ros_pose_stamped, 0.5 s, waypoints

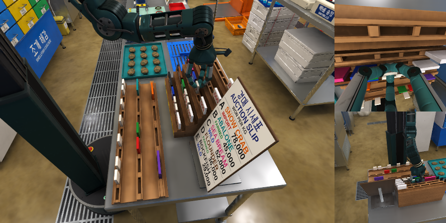R 479 -270 958, -12 -16 -98, -78 -59 19, 3, tips 0 -7 151, 6 3 151, -13 8 153. Base. Camera 115 -682 1411, 31 58 -75, 87 -49 -3
pose: {position: {x: 0.4790, y: -0.2697, z: 0.9584}, orientation: {x: 0.891, y: -0.442, z: -0.018, w: 0.099}}
gripper: {position: 0.0025}
thumb: {thumb_x: 0.0000, thumb_y: -0.0066, thumb_z: 0.1507}
index: {index_x: 0.0057, index_y: 0.0033, index_z: 0.1510}
middle: {middle_x: -0.0134, middle_y: 0.0078, middle_z: 0.1528}
base: {forward: 0.0000, left: 0.0000, turn_left: 0.000}

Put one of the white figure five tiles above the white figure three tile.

pose: {position: {x: 0.4788, y: -0.2700, z: 0.9584}, orientation: {x: 0.891, y: -0.442, z: -0.017, w: 0.098}}
gripper: {position: 0.0094}
thumb: {thumb_x: 0.0000, thumb_y: -0.0177, thumb_z: 0.1517}
index: {index_x: 0.0148, index_y: 0.0083, index_z: 0.1521}
middle: {middle_x: -0.0155, middle_y: 0.0088, middle_z: 0.1518}
base: {forward: 0.0001, left: 0.0000, turn_left: 0.000}
